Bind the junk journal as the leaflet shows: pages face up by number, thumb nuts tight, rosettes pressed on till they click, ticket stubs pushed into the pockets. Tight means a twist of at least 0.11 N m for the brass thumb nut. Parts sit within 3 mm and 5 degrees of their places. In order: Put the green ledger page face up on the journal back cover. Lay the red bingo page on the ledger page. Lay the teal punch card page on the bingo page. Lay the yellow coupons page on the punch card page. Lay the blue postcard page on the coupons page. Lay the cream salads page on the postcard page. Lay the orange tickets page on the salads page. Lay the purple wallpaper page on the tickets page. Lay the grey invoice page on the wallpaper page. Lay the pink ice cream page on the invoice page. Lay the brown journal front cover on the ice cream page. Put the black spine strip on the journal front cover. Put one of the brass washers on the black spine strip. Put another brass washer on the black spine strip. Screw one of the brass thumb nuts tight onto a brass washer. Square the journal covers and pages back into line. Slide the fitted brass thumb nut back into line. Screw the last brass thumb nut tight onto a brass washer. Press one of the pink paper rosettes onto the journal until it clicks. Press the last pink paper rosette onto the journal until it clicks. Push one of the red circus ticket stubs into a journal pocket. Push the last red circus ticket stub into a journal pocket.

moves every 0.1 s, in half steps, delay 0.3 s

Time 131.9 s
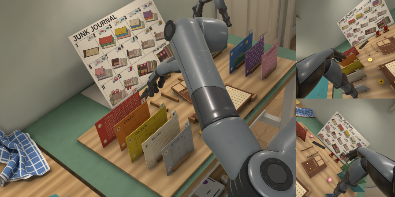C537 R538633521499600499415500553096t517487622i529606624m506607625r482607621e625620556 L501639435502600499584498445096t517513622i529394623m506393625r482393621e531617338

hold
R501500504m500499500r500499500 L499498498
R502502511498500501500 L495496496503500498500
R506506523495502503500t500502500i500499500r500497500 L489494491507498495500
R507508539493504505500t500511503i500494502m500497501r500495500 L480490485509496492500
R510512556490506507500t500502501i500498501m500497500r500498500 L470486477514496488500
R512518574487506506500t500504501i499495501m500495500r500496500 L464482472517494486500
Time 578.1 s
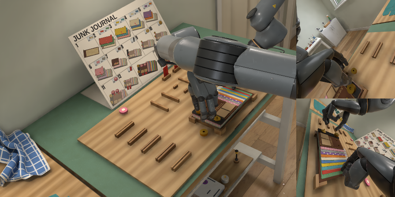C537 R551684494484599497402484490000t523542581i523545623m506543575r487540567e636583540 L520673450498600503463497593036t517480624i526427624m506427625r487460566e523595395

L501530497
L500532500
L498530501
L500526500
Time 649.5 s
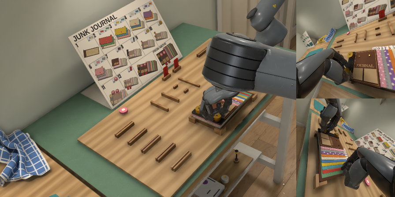C537 R551684494484599497402484490000t523542581i524549624m506543575r487540567e636583540 L530677450502600499599498484019t525471624i525435625m506436625r486457557e527584376

Lt492486496
Li499509498m500508497
Lt493485496
hold
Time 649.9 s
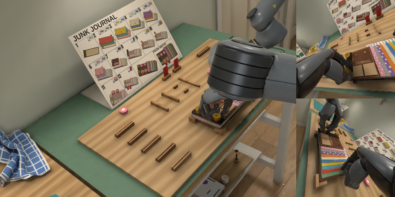C537 R551684494484599497402484490000t523542581i524549624m506543575r487540567e636583540 L529677450502600499595497468018t526470624i525435625m506436625r486457557e528584372

L500500500500510500500
L500500500500522500500t494486496i499507498m500508497
L500500500500534500500t494488496m500507497
L502500499500540500500t494489497i500506498m500507498
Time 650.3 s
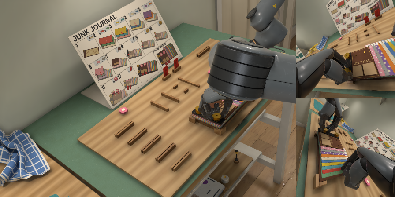C537 R551684494484599497402484490000t523542581i524549624m506543575r487540567e636583540 L530677451502600499594497465019t524471624i525436625m506435625r486457557e528584371

L501500497500536500500t494490497m500506498
L499500498500528500500e510498472
L499500498500516500500m500506498
Lt494489497
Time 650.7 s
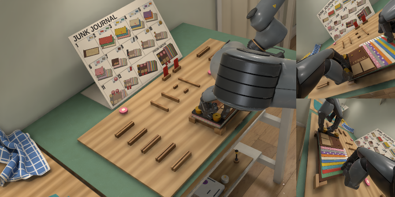C537 R551684494484599497402484490000t523542581i524549624m506543575r487540567e636583540 L529677451502600499582498442017t524470624i525437625m506436625r486457557e530585364

hold
Ri500499499
Ri500499499 Lt496486496i499508498m500508497
Ri500499499 Lt498475491i499514496m500513495r500501501
Lt495498499i500501499m500502499r500503510
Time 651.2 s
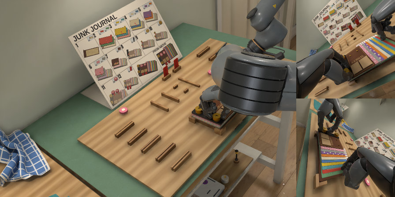C537 R551684494484599497402484490000t523542581i524549624m506543575r487540567e636583540 L530677451502600499577498436017t522470624i525437625m506435625r486457557e531584362

Lt497485496i499508498m500509497r500502508
Lt498473490i499514495m500514494r500500503
Lt500466485i499518494m500518492r500500497
Lt500466485r500500497
L498500497500500500500t496497500i500502500m500504500r500501504
Ri500499499 L498500497500508500500t497490498i500505499m500506498r500500504
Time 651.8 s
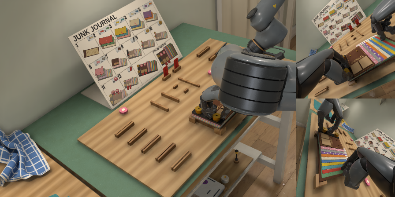C537 R551684494484599497402484490000t523542581i524549624m506543575r487540567e636583540 L530677451502600499577498436017t521470624i525437625m506435625r487459563e531584362

Ri500499499 L498500497500520500500t498478492i499512496m500512495r500500501
Ri500499499 L498502497500532500500t496495499i500504499m500504498r500500502
L498502497500540500500t496485496i499509498m500509497r500500499
Ri500501500 L499502498500536500500t496477492i499513496m500512495r500500497
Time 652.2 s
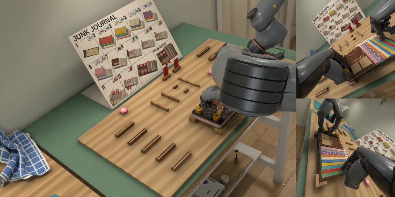C537 R551684494484599497402484490000t523542581i524549624m506543575r487540567e636583540 L530677451502600499574498433018t522470624i525436625m506435626r487460565e531584360

L499502498500528500500t495476492m500513495r500500497
Lt492498499i500503499m500504499r500500503
Lt492493498i500506498m500505498r500500503
L500502500499502498500t492487496i499509498m500508497r500499500
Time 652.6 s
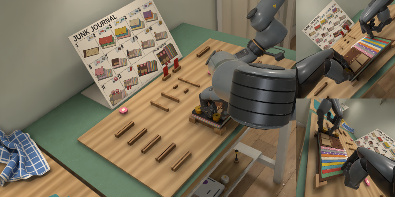C537 R551684494484599497402484490000t523542581i524549624m506543575r487540567e636583540 L529677451501600499555498417016t526469624i525437625m506435625r487460563e533586354

L499502498t493481494i499511497m500511496r500500497
Lt495479492i499511496m500512495r500500497
Lt495479493i499510496r500500498
Lt494487496i500504498m500507497r500499500
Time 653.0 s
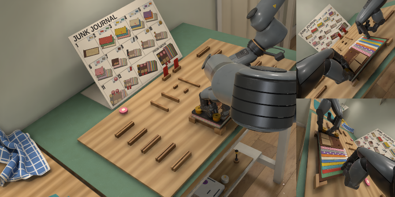C537 R551684494484599497402484490000t523542581i524549625m506543575r487540567e636583540 L529677451501600498552498414016t525469624i525438625m506435625r487459565e533586354

Lt493501499i501494500m500498499r500500503
Lt493511500i501487500m500492499r500501504
Lt493513500i501487500m500492499
Ri500500499 Li501491500m500493500r500500502
hold
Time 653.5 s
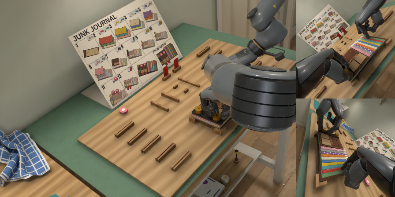C537 R551684494484599497402484490000t523542581i524550625m506543575r487540567e636583540 L530677451502600498551498414017t524469623i525437624m506433625r487459564e533586354

hold
hold
hold
L500500500500484500500
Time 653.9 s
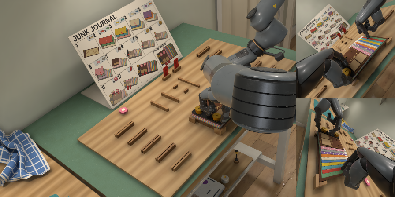C537 R551684494484599497402484490000t523542581i524549624m506543575r487540567e636583540 L529677451502600498551498414039t517481624i526425624m506425624r487460567e534586354

L500500500500464500500
L501500502500442500500e484488547
L499500503500426500500
L497500502498420501500
